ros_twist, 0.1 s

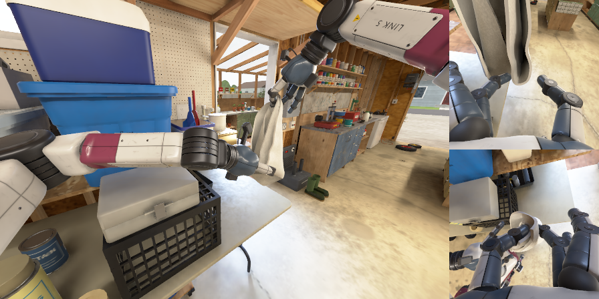R 680 -64 1400, 40 47 -79, 67 -74 -11, 0, tips 0 0 139, 23 79 144, 0 17 147, -23 78 145. L 569 -33 1225, 68 -59 -44, -66 -75 0, 45, tips 0 32 145, 23 -103 129, 0 -30 146, -23 -103 129. Head 9 20. Camera 146 14 1431, 93 15 -35, 16 -99 0

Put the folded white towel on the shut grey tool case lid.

right_twist: {linear: {x: 0.000, y: 0.000, z: 0.000}, angular: {x: 0.00, y: 0.00, z: 0.00}}
right_gripper: {position: 0.000}
right_thumb: {thumb_x: 0.000, thumb_y: 0.000, thumb_z: 0.000}
right_index: {index_x: 0.000, index_y: 0.000, index_z: 0.000}
right_middle: {middle_x: 0.000, middle_y: 0.000, middle_z: 0.000}
right_ring: {ring_x: 0.000, ring_y: 0.000, ring_z: 0.000}
left_twist: {linear: {x: 0.033, y: -0.033, z: -0.026}, angular: {x: 0.00, y: 0.00, z: 0.00}}
left_gripper: {position: 0.045}
left_thumb: {thumb_x: 0.000, thumb_y: 0.000, thumb_z: 0.000}
left_index: {index_x: 0.000, index_y: 0.000, index_z: 0.000}
left_middle: {middle_x: 0.000, middle_y: 0.000, middle_z: 0.000}
left_ring: {ring_x: 0.000, ring_y: 0.000, ring_z: 0.000}
head: {pan: 0.00, tilt: 0.00}
